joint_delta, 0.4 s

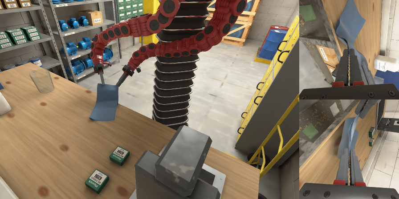R joints 115 25 9 -4 37 -36 -57, 22 -572 999, 83 13 -55, 54 8 84, 3. L joints -75 13 -24 7 -87 -21 -13, 46 -472 999, 45 -66 -60, 33 -50 80, 3. Torso joints 881. Camera 976 -476 1583, -77 19 -62, 22 98 2

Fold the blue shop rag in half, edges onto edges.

R559481470528508490535501 L497511500483513496549501
